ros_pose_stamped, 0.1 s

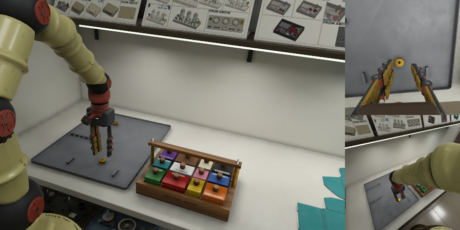R 410 249 929, 0 -1 -100, 40 -91 1, 42. Base. Camera -55 -549 1545, 65 61 -45, 71 -70 6
pose: {position: {x: 0.4102, y: 0.2489, z: 0.9286}, orientation: {x: 0.978, y: 0.207, z: -0.002, w: 0.006}}
gripper: {position: 0.0424}
base: {forward: 0.0000, left: 0.0000, turn_left: 0.000}

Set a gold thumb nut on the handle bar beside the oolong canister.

pose: {position: {x: 0.4086, y: 0.2559, z: 0.8982}, orientation: {x: 0.977, y: 0.214, z: 0.000, w: 0.000}}
